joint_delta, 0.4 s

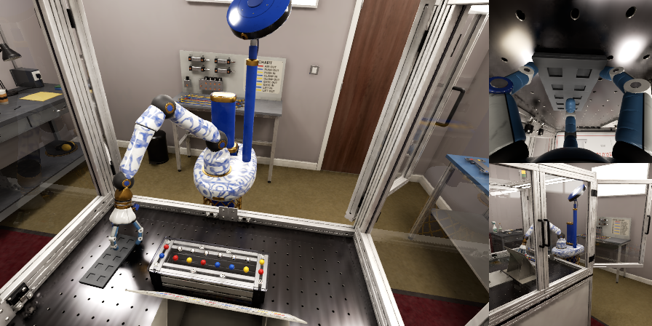R joints 47 42 14 100 8 20 -100, 539 -293 877, 37 -3 -93, 54 82 19, 87, tips 0 -61 146, 46 32 147, -32 18 146. Torso joints 553. Base. Camera 1169 209 1682, -85 -5 -52, -9 100 5

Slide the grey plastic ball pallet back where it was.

R415584448313506590537494t500506501i498491500m489506500 B500500500
